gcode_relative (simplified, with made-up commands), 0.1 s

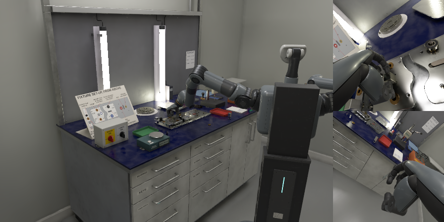R 520 -122 174, 0 0 -100, 54 84 0, 10, tips 17 28 108, 26 65 109, 6 44 75, -13 40 67. L 376 717 40, 4 -1 -100, -26 -97 0, 6, tips 17 -30 107, 25 -60 109, 6 -45 63, -14 -43 57. Base. Camera -1460 244 733, 91 26 -32, 27 -96 0

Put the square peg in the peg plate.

T1 G91 G1 X0.0 Y0.0 Z0.0 A0.0 B0.0 C0.0 S10.1
T2 G91 G1 X0.0 Y0.0 Z0.0 A0.0 B0.0 C0.0 S8.3
T2 M100 (thumb) 0.1 1.4 0.1
T2 M100 (index) 0.0 -1.1 0.1
